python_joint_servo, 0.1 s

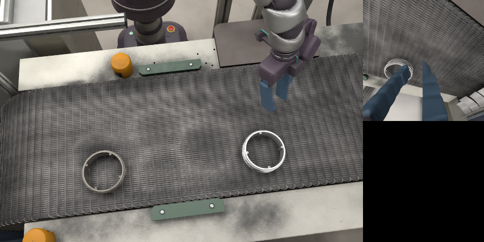R joints 4 22 -23 5 17 24 3, 670 381 114, 23 16 -96, -59 81 0, 40. Torso joints 230. Camera 1024 54 983, -34 3 -94, 12 99 -1
arm.servo_j([0.073, 0.380, -0.401, 0.087, 0.288, 0.417, 0.046])
arm.gripper.move(0.040)
torso.move(0.230)

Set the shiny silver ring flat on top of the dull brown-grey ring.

arm.servo_j([0.170, 0.399, -0.423, 0.076, 0.315, 0.389, -0.122])
